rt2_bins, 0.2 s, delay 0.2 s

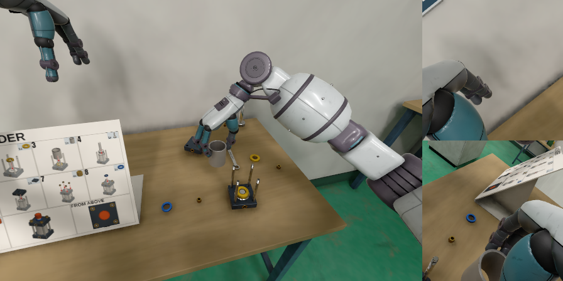R 673 -69 990, 0 0 -100, -26 97 0, 50, tips 22 21 153, 34 91 154, 9 92 155. L 742 306 1233, 0 0 -100, -100 0 0, 119, tips 21 14 152, 30 -130 154, 6 -130 154. Base. Camera 235 -8 1362, 78 -7 -62, -9 -100 0

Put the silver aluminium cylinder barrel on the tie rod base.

0 105 111 143 128 129 112 179 128 128 128 128 128 128 128 128 128 128 128 128 128 128 128 0 128 128 128 128 128 128 128 128 128 128 128 128
